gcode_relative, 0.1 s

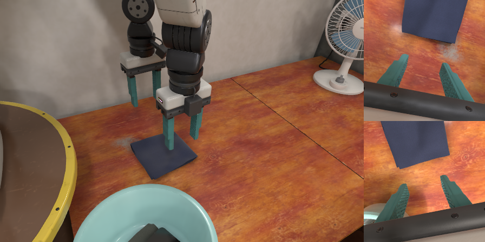R 528 -40 138, 0 1 -100, 100 9 0, 60. L 511 160 137, 0 0 -100, -100 -9 0, 60. Camera 311 -428 547, 38 68 -62, 89 -46 3

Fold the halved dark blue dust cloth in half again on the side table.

T1 G91 G1 X0.4 Y0.6 Z-0.8 A-0.3 B0.0 C0.0 S59.7
